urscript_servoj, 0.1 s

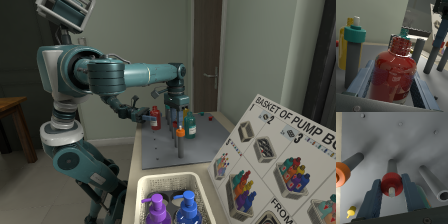R joints 69 99 -73 122 -89 85 -154, 308 -436 935, 0 0 -100, 4 100 0, 32. L joints 40 8 -95 100 -52 -36 -89, 339 -227 895, 51 -86 0, -86 -51 0, 53. Torso joints 379. Base. Camera -114 -1010 1241, 52 78 -34, 82 -57 -4
servoj([1.1990, 1.7213, -1.2750, 2.1273, -1.5608, 1.4819, -2.6912]) # right
rq_move(182) # right
servoj([0.7006, 0.1334, -1.6577, 1.7537, -0.8998, -0.6370, -1.5497]) # left
rq_move(133) # left
set_torso([0.379])
set_base([0.000, 0.000, 0.0000])

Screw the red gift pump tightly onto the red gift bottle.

servoj([1.2002, 1.7216, -1.2727, 2.1275, -1.5590, 1.4849, -2.6913]) # right
rq_move(196) # right
rq_move(155) # left
